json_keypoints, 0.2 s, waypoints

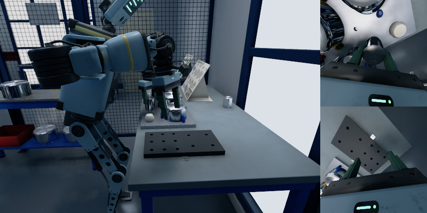R 374 -470 188, 15 -10 -98, -57 -82 0, 80. L 289 -111 103, 0 1 -100, -70 -71 -1, 55. Base. Camera 314 -1042 406, 3 94 -34, 100 -4 -1
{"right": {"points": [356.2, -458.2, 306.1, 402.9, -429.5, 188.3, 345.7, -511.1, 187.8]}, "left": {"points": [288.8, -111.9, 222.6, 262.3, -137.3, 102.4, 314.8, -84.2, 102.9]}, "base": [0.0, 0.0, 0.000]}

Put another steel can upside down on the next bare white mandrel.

{"right": {"points": [356.5, -458.1, 306.5, 402.8, -429.5, 188.5, 346.0, -511.3, 188.4]}, "left": {"points": [287.5, -112.5, 189.1, 263.4, -135.5, 68.9, 311.0, -87.4, 69.2]}, "base": [0.1, 0.1, 0.000]}
